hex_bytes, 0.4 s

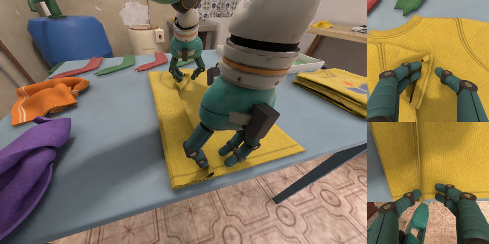R 57 203 126, -5 100 -1, 96 5 27, 28, tips 0 -23 146, 12 22 147, -12 22 147. L 12 199 456, 4 91 41, 99 1 -10, 28, tips 0 23 145, 12 -22 146, -12 -22 146. Base. Head 14 43. Camera 227, 0 68 73, 100 0 0

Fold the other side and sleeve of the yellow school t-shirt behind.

7F89347CB800800800C358007E480180080E80080081280182A95F7E17F57FB7FBC3B8008117FE8007E78008007EC7FD800800800800800
